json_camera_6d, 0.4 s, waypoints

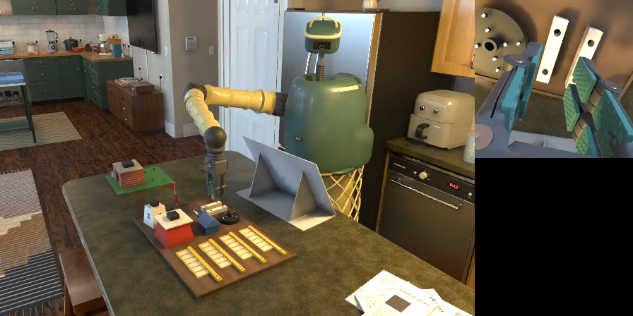R -84 136 1593, 0 93 36, -56 -30 77, 34. Base. Camera 797, 0 -93 -36
{"arm": {"position": [-0.084, 0.136, 1.593], "rotation": [-0.831, 0.203, -0.517, -0.556, -0.302, 0.775], "gripper": 0.034}, "base": [0.000, 0.000, 0.000]}

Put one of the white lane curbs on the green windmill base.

{"arm": {"position": [-0.081, 0.206, 1.613], "rotation": [-0.836, 0.192, -0.514, -0.548, -0.299, 0.781], "gripper": 0.034}, "base": [0.000, 0.000, 0.000]}
